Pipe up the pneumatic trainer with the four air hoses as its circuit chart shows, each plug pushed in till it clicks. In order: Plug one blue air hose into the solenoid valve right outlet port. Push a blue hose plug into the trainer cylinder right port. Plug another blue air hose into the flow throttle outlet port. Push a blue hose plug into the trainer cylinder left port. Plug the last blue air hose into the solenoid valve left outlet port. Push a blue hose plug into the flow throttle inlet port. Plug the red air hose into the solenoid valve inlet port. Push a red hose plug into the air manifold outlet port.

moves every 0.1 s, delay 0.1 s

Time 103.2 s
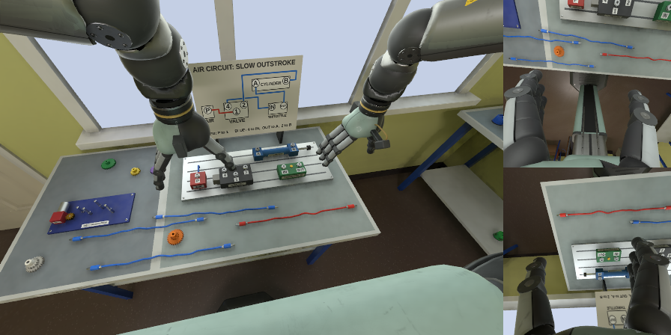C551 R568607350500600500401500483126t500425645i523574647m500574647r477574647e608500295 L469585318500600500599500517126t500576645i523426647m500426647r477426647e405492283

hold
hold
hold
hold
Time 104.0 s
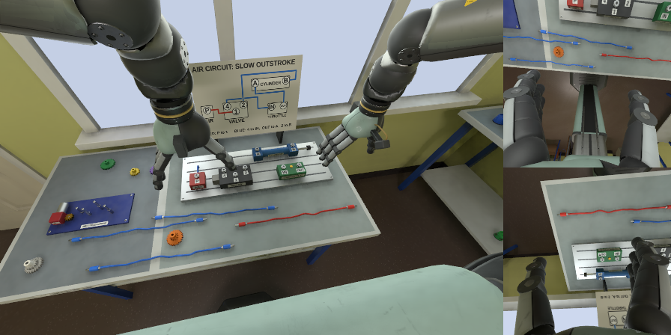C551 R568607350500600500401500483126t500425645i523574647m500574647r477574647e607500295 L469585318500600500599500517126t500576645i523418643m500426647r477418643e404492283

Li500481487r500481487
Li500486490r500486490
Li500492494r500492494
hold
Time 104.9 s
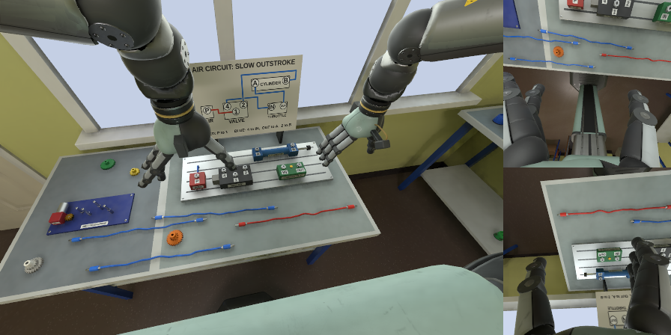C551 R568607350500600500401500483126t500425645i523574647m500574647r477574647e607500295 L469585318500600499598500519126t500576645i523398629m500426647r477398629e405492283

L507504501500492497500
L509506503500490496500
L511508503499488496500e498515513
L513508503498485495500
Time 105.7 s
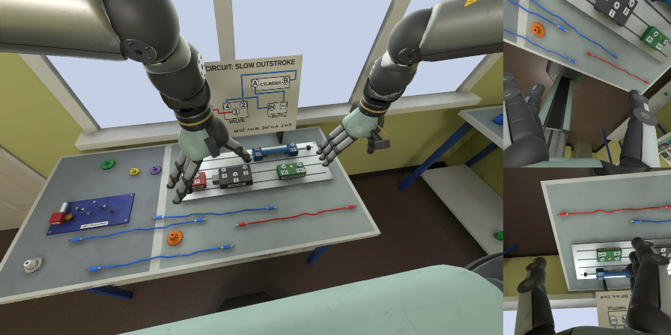C551 R568607350500600500401500483126t500425645i523574647m500574647r477574647e607500295 L482592322515599498581489558126t500576645i523398629m500426647r477398629e404505293

L521513505494474492500e498529516
L523513505493473492500
L524513505492471491500e498534516
L524513506490469491500
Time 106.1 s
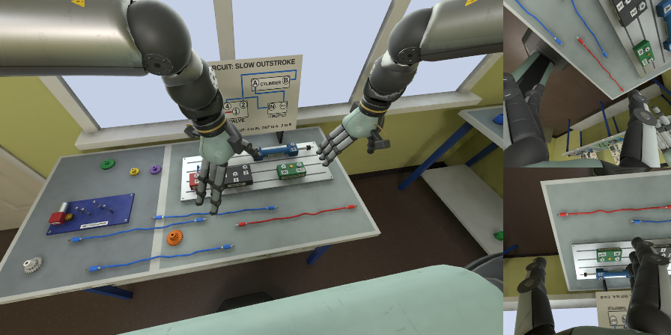C551 R568607350500600500401500483126t500425645i523574647m500574647r477574647e607500295 L492598324528596496549490587126t500576645i523398629m500426647r477398629e403518300

L523513506488467491500e498539513
L524513506486465490500
L523514506485465490500e498543510
L522514507483463491500
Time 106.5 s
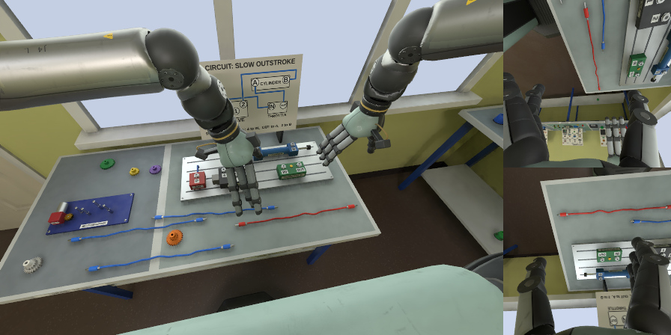C551 R568607350500600500401500483126t500425645i523574647m500574647r477574647e607500295 L503604327543590494499507600126t500576645i523398629m500426647r477398629e403534305

L520515508481463491500e499544506
L519515509479462491500
L517516509477462491500e500546500
L515517508476462492500
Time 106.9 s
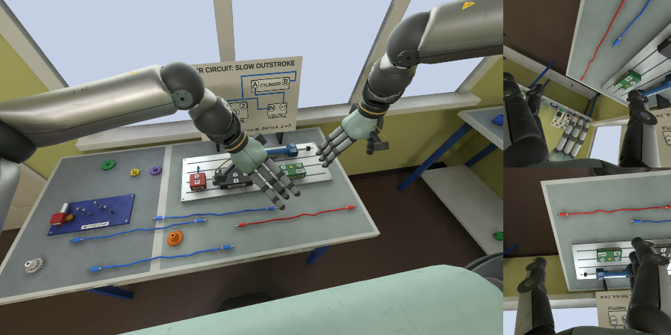C551 R568608350500600500401500483126t500425645i523574647m500574647r477574647e607500295 L513612332557582495449539577126t500576645i523398629m500426647r477398629e403554307

L512518508475462492500e501545496
L510518509474463492500
L507521509473464493500e502544491
L506521509472464493500
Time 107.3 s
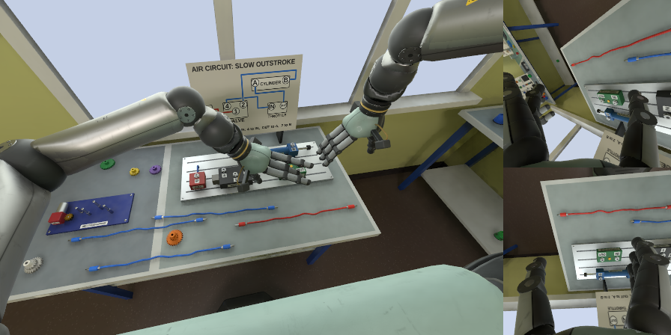C551 R568606350500600500401500483126t500425645i523574647m500574647r477574647e607500294 L518619336567574499427566519126t500576645i523398629m500426647r477398629e403571304

L504523507472465494500
L501524506473467494500e503537486
L500524505473468494500
L498525504474469495500
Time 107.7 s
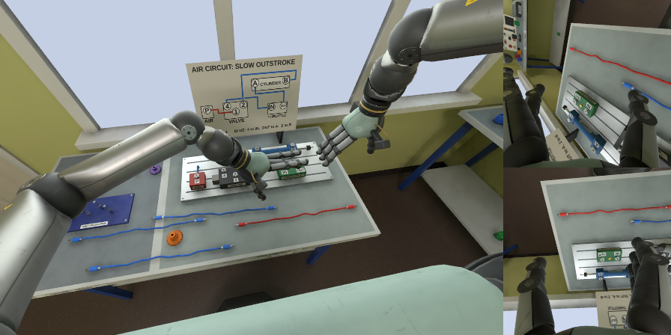C551 R568607350500600500401500483126t500425645i523574647m500574647r477574647e607500295 L519630339572569504440565455126t500576645i523398629m500426647r477398629e404588298

L497524504475471496500e504530484
L496525502476473496500
L496525500477475496500
L495523499479478497500
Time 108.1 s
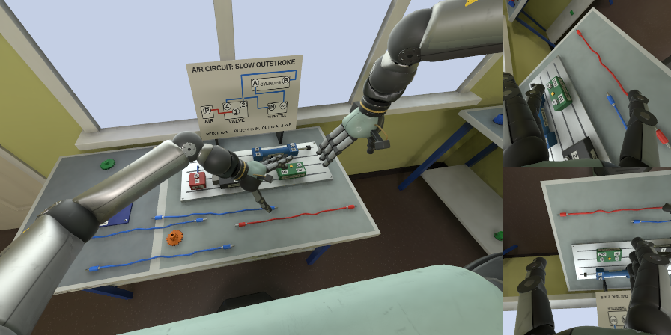C551 R568607350500600500401500483126t500425645i523574647m500574647r477574647e607500295 L518641341573568508470543415126t500576645i523398629m500426647r477398629e406599291

L495521499482480497500
L495519498484482498500e504519486
L495517497485484498500
L496515497487487498500
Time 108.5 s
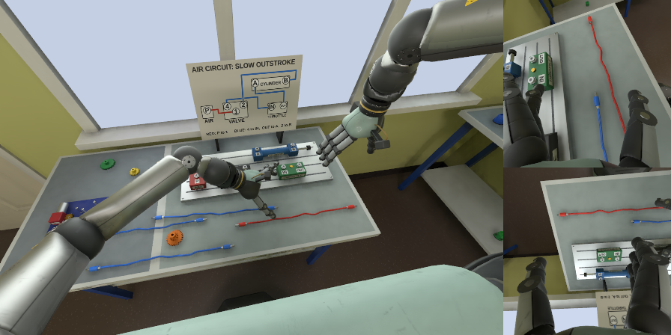C551 R568607350500600500401500483126t500425645i523574647m500574647r477574647e607500295 L516650341573568511496519402126t500576645i523398629m500426647r477398629e407607286

L496512498490489499500
L497509498493492499500
L497505498496495499500
L498502498498497500500
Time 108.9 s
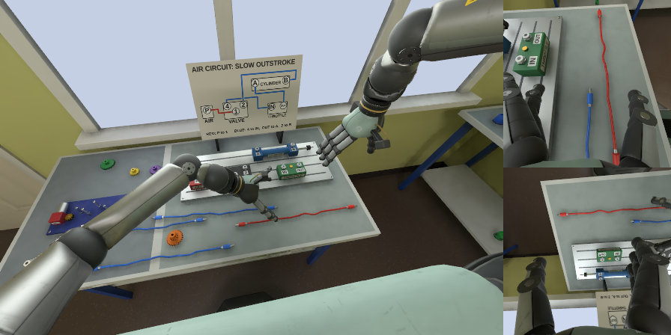C551 R568607350500600500401500483126t500425645i523574647m500574647r477574647e607500295 L515654341572568512509508401126t500576645i523398629m500426647r477398629e407610283

hold
hold
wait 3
L499498498
hold
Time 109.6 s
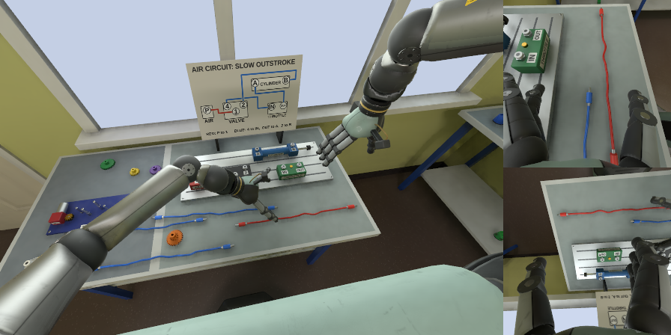C551 R568607350500600500401500483126t500425645i523574647m500574647r477574647e607500295 L515654340572568512510507401126t500576645i523398629m500426647r477398629e407610283

hold
hold
L499501499t500497500m500503500
L499503499501500500500t500494500m500506500
L500504498502500501500t500491500m500509500
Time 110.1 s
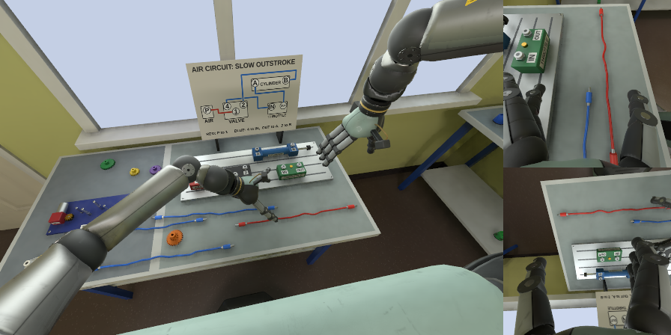C551 R568607350500600500401500483126t500425645i523574647m500574647r477574647e607500295 L515655340572568513510508401125t500572645i523398629m500429647r477398629e407610282

L500505497503501501500t500490500m500510500
L500505497503501501500t500490500m500510500
L499506498503500501500t500492500m500510500
L500506498503500501500t500494500m500511500
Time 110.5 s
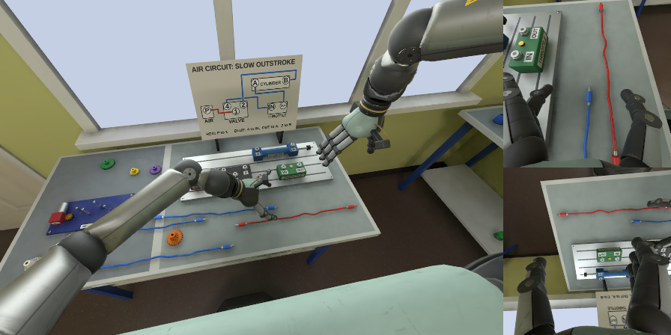C551 R568607350500600500401500483126t500425645i523574647m500574647r477574647e607500295 L515657340571569515509512401101t500561646i523398629m500442647r477398629e407611281

L500507498503500501500t500494500m500511500
L500506499503500501500t500494499m500511500
L499506499503501501500t500493499m500511500
L499507499t500492499m500511500
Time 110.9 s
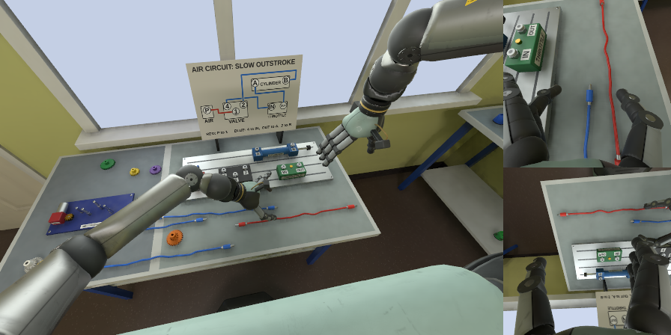C551 R568607350500600500401500483126t500425645i523574647m500574647r477574647e607500295 L515660340570569517508516402081t500554645i523398629m500455647r477398629e407612280

L499507498502500501500t500492500m500512500
L500507498502500501500t500491500m500512500
L500507498502500500500t500491500m500512500
L500507499t500491500m500512500
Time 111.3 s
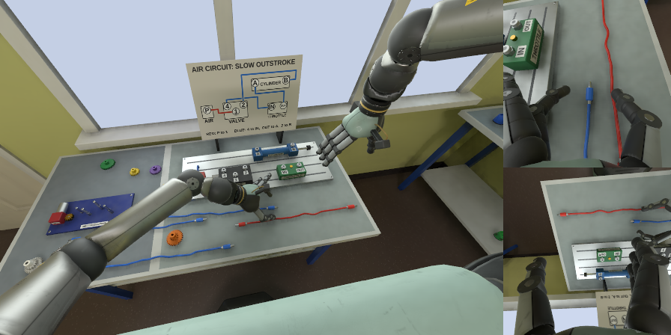C551 R568607350500600500401500483126t500425645i523574647m500574647r477574647e607500295 L515664340569570519508519402058t500545645i523398629m500469647r477398629e407614278

L499507499t500491500m500506500
L499506499t500490500m500505500
L499506499t500489500
L500505499t500488500
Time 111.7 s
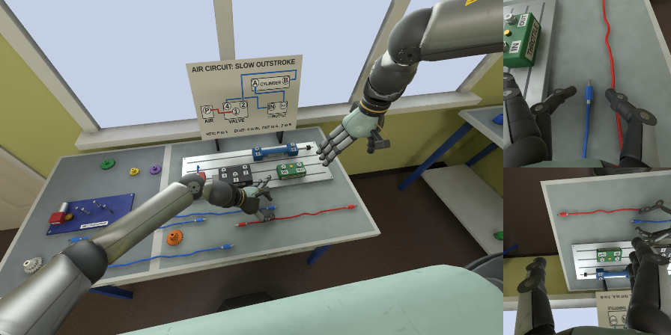C551 R568607350500600500401500483126t500425645i523574647m500574647r477574647e607500295 L515667340569569519508519402040t500535645i523398629m500477647r477398629e408614277

L500503499t500494500m500502500
Lt500493498i500501501m500513496r500501501
Lt500498500i500500499m500500499r500500499
Lt500496500m500497500
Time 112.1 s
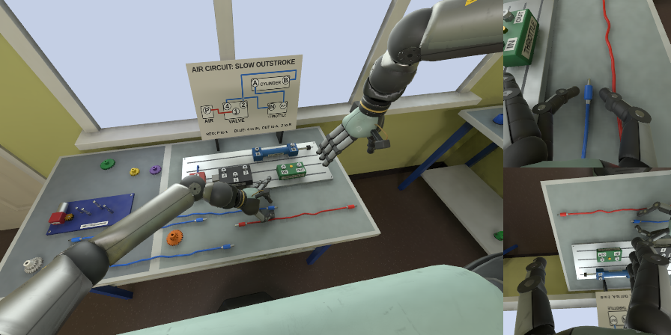C551 R568607350500600500401500483126t500425645i523574647m500574647r477574647e607500295 L515668340569569519508519402025t500527644i523398630m500484645r477398630e408615277

Lt500494499i500501500m500504499r500501500
L499500499t500499500i500498498m500500501r500498498
L499501499t500498500
L499502499m500500501
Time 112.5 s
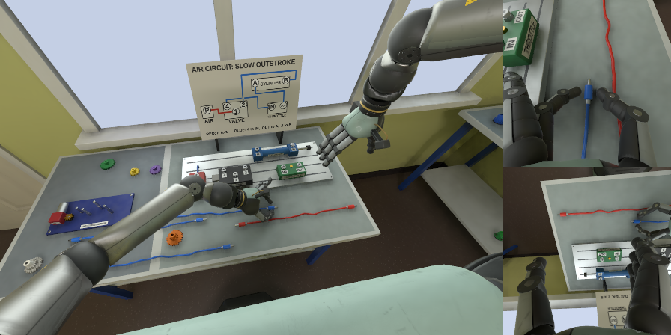C551 R568607350500600500401500483126t500425645i523574647m500574647r477574647e607500295 L515669340569569519508519402024t500524644i523402633m500482646r477402633e408615277

L500503500t500491498i500498498m500513496r500498498
L500504500t500484494i500501501m500524489r500501501
Lt500481493i500504503m500525488r500504503
L499502500t500503502i500494494m500488504r500496496
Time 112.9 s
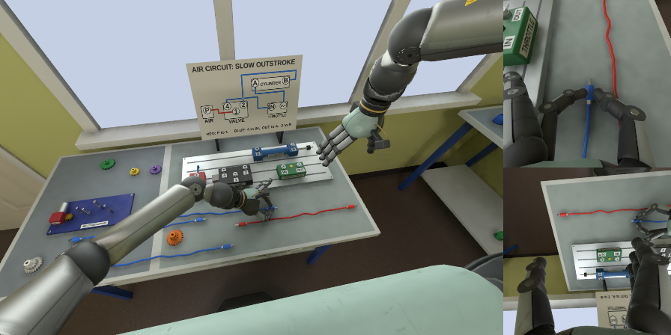C551 R568607350500600500401500483126t500425645i523574647m500574647r477574647e607500295 L516669340570569519508519402004t500516642i523404635m500494642r477403634e408615277

Lt500505504i500495495m500484506r500496497
Lt500506504i500494495m500482506r500495496
Lt500507503m500492502r500496497
Lt500507503m500500499
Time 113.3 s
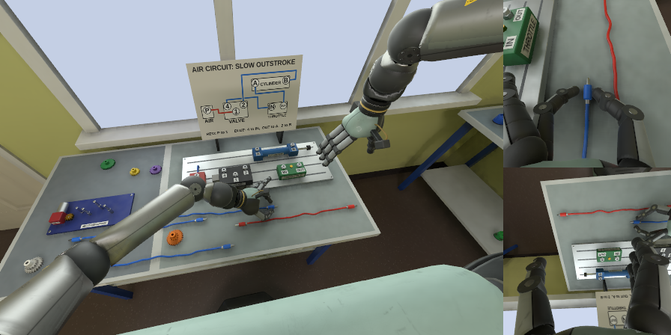C551 R568607350500600500401500483126t500425645i523574647m500574647r477574647e607500295 L515669340570569519508519402021t500517644i523398629m500478648r477398630e408615277

Lt500502502m500505499
Lt500497501m500506500
Lt500496500m500505500
Lt500495500m500505500
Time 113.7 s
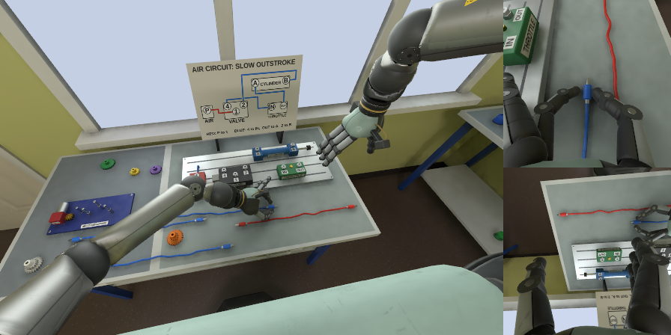C551 R568607350500600500401500483126t500425645i523574647m500574647r477574647e607500295 L515669340570569519508519402014t500515645i523398629m500484647r477398630e408615278

Lt500496500m500506499
Lt500496501m500506500
L499502500t500501500m500502499
Lt500490496i500502502m500517492r500501501
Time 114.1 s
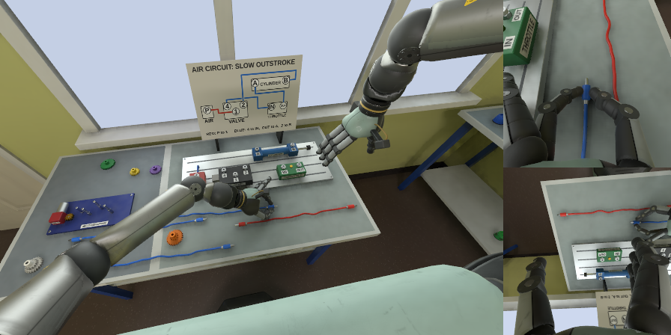C551 R568607350500600500401500483126t500425645i523574647m500574647r477574647e607500295 L516669340570569519508519402008t500512645i523398629m500487647r477398630e408615277

Lt500480489i500505504m500532481r500504503
Lt500473483i500506505m500540472r500507506
Lt500474484i500506505m500537474r500506505
Li500506505m500537475r500506505
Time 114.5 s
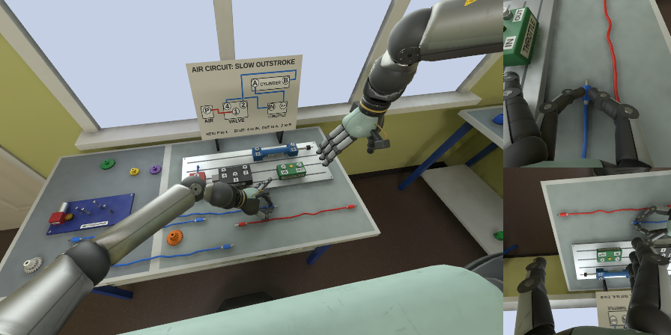C551 R568607350500600500401500483126t500425645i523574647m500574647r477574647e607500295 L516669340570569519508519402000t500509643i523403634m500491645r477403634e408615277

Lt500476486i500506505r500507505
Li500506504m500537474
hold
Li500503502r500505503
Li500505503
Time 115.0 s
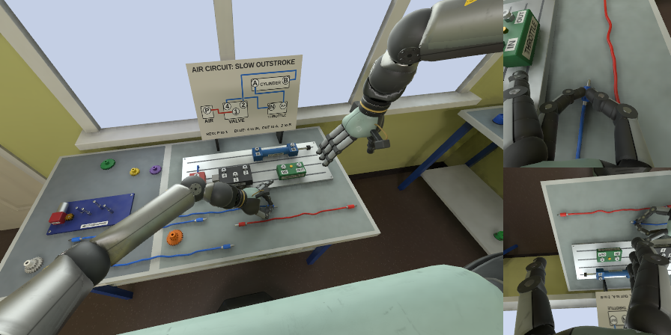C551 R568607350500600500401500483126t500425645i523574647m500574647r477574647e607500295 L516669341570569520508520402000t500506642i523411640m500491645r477409638e408615277

Lr500506504
hold
L498504498t500479488m500536474r500505503
L498500498499500502500t500487493i500496497m500527483r500500499
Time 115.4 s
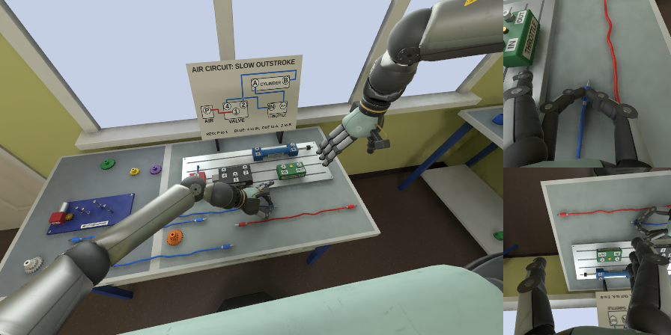C551 R568607350500600500401500483126t500425645i523574647m500574647r477574647e607500295 L516669341570569520508520402000t500506642i523415642m500491645r477410639e408615277

L498496499499501503500t500504500i500489493m500505496r500495496
L499495499498501505500t500516503i500485489m500489501
L500495499496501507500t500518503i500487489m500485502r500488491
L500495499496502509500t500514503
